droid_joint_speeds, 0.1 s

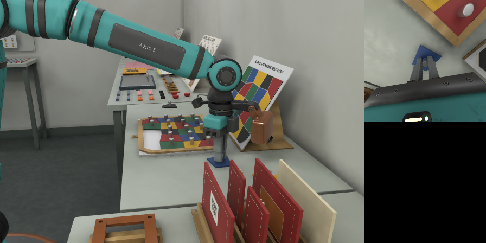R joints -16 9 101 0 69 39, 709 183 21, 0 0 -100, 39 92 0, 13. Camera 744 -624 383, -16 94 -31, 99 17 -1

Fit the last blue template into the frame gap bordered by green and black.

[-0.03, -0.09, -0.14, 0.00, 0.23, 0.03, 1.00]
